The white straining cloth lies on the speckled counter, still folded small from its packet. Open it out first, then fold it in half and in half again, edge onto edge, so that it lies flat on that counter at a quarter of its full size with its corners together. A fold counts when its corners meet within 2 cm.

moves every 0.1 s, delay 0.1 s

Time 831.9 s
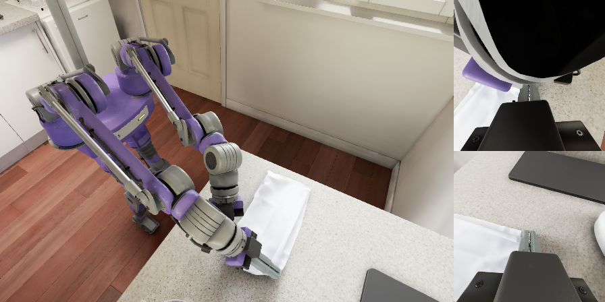C549 R530664300566572479469501405002e410597378 L499665309507577437400502491002e440606436

R511468522500497500500 L511469522501498501500
R513471525500497500500 L513471524501498500500
R513472527500496500500 L514472527501498500500
R513474528500496500500 L514474528501498500500
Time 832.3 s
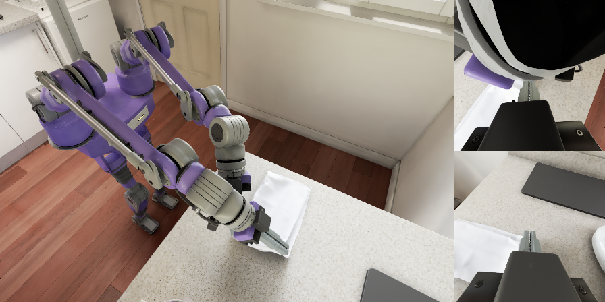C549 R534650309567572482473501404002e409591383 L504651319508579439401501489002e441596442

R515478530500496500500 L515477530501497500500
R517485533500496499500 L517484532501497500500
R518491536500495499500 L518491534502497501500
R518497536500495500500 L519497536502497501500
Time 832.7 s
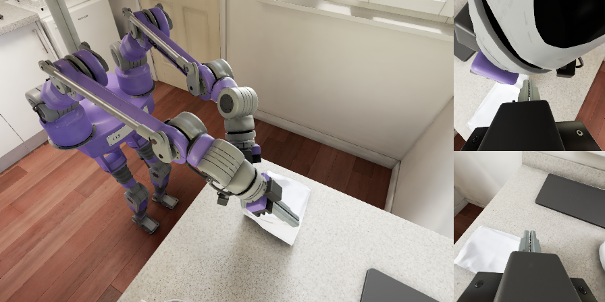C549 R541640322568572486479501402002e410588388 L510641331510579440401501485002e440586450

R518501535500495500500 L519502536502497500500
R516508532500496500500 L518509534502497500500
R514516527500496500500 L517516532
R511524520 L514524528501498500500
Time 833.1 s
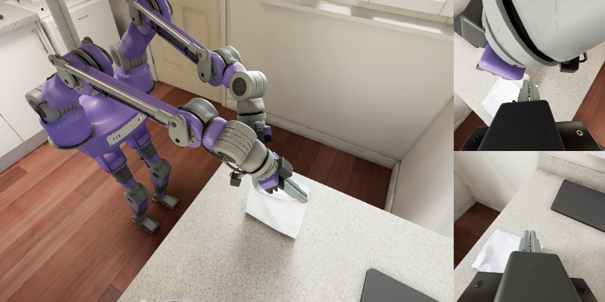C549 R548640337569572490485501401002e413587393 L518642346512581442402501481002e441579458

R508530515500498500500 L512530523501498500500
R506532513500498500500 L512533521502498500500
R506532513501498500500 L512533521502498501500
R507528515501498500500 L511529520501498501500
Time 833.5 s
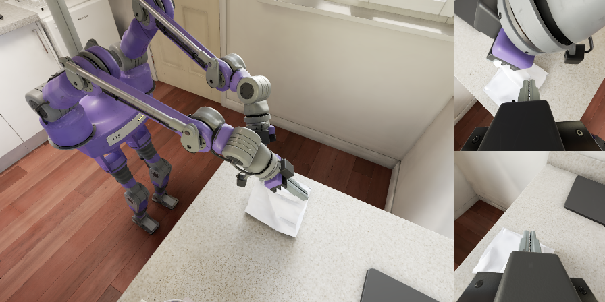C549 R552652345569572493489501401002e416590394 L524653357514582444402502478002e443578461

R508524516500498501500 L509524518501498500500
R507519514500498501500 L507519515
R505515511 L506515512
R503508507500499500500 L503508506
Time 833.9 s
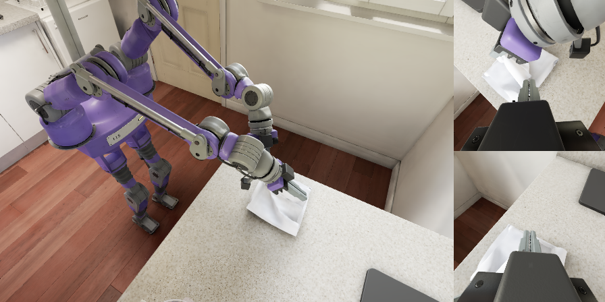C549 R555663351569572495492501400002e419594395 L528665365515582445403501476002e446580463

hold
L500500500
L500500500
hold
hold
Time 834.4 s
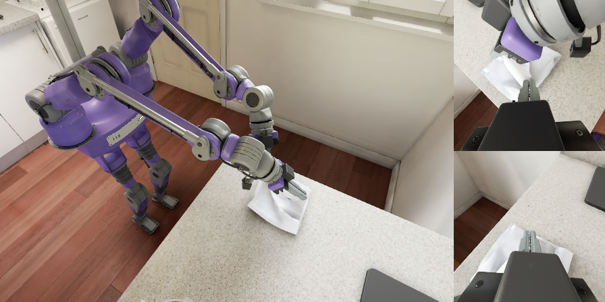C549 R556665353569572496492501400002e420595396 L529666366515582445403501476002e447580463

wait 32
R503503504 L503503503
R506506508 L505505507
R507508509 L505506507
R505507506 L504506505
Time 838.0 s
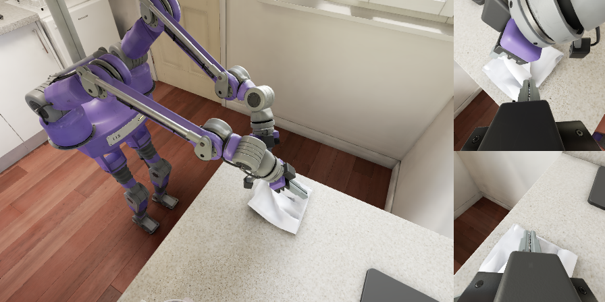C549 R557666355569572496492501400002e421596396 L530667368515582445403502476002e447580463

R502507503 L502507503
R501507501500500500512 L500506501500500500515
L500504500500500500512
R500501501 L500501500
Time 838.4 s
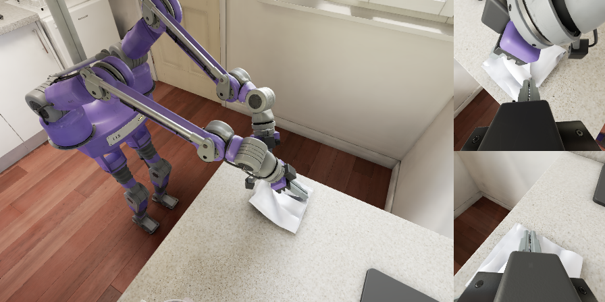C549 R558669356569572496492501400009e422598396 L531670369515582445403501476002e448581463

hold
R500500501 L500500501
R503500504 L503500504
R506499509 L505499509
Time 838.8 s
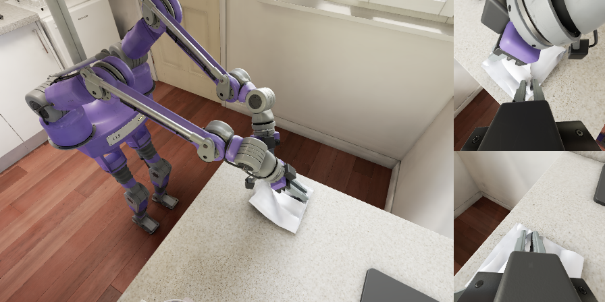C549 R558669356569572496492501400014e422598397 L531670369515582445403502476014e448581463

R507499512 L507499511
R506500512 L507499512
R506501511 L506501511
R507500511 L506501511
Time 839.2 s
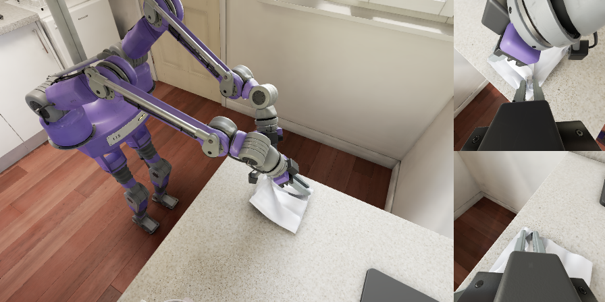C549 R561669361569572495492501400014e423598398 L534670374515582445403501476014e449581465

R507500511 L507501511
R506499510 L507499512
R505494508 L505495509
R503488506 L503488506
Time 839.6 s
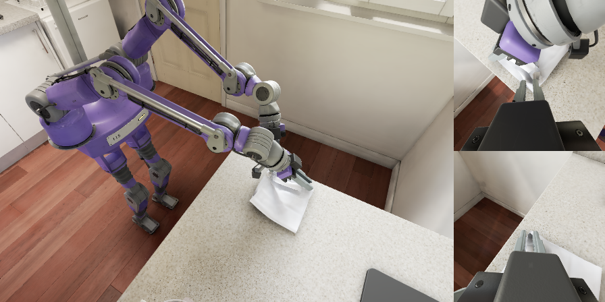C549 R564669366569572495492501400014e424599400 L537670379515582445403501476014e450580467

R500482500 L499482499
R495479493 L494479492
R485481485 L485482485
R477486480 L477486481
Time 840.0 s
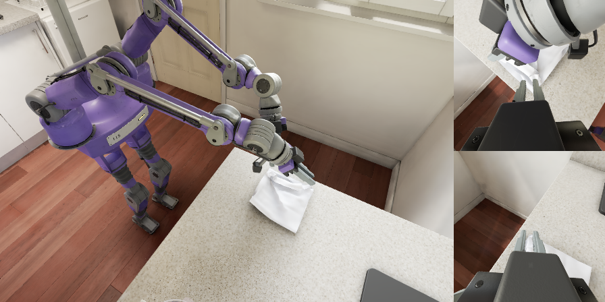C549 R563661365569572495492501400014e423597401 L535662377515582445403501476014e448578468

R477490482 L477491482
R483494487 L483494487
R492498493 L492497494
L498499498
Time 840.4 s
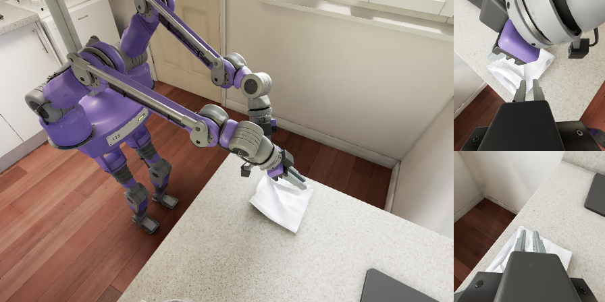C549 R554657358569572495492501400014e417589399 L527658371515582445403502476014e443575467

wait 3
L500500500
R500500500
hold
hold
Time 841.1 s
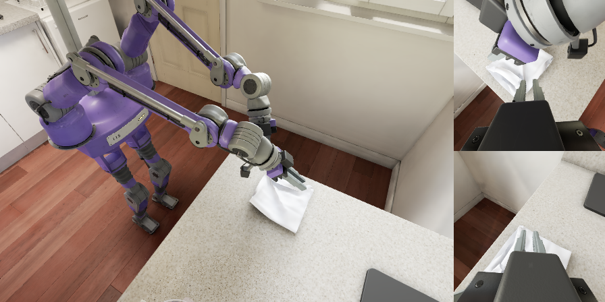C549 R554657358569572496492501400014e417589399 L527658371515582445403501476014e443574467

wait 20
R500502500501504500486 L503497510500499500516
R501505499502509500500 L506493521499498500500
R502507498502513501500 L508490530498498500500
R502509498503515501500 L510489534498498500500
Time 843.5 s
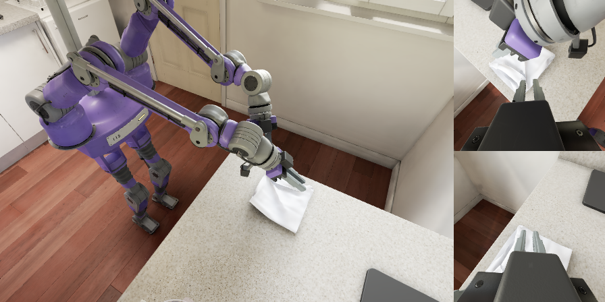C549 R555658357569572492486503401013e417589399 L528657375516582445403501474022e442573469

R502510497503516501500 L511489535498498499500
R502511497503516501500 L511489535498497499500
R501511498503513501500 L510490533498497500500
R501511498502510501500 L510491530498498500500
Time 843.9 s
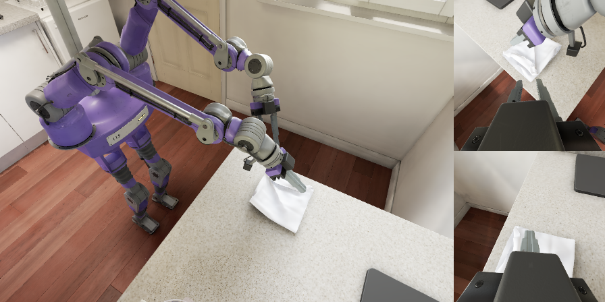C549 R556662356565574481464507407000e420591401 L532652389519580443404502471030e440568477

R501511498 L510493525499498499500
R501511499 L509494521499498499500
R501511499 L507495517
R501509499 L506496513499499500500
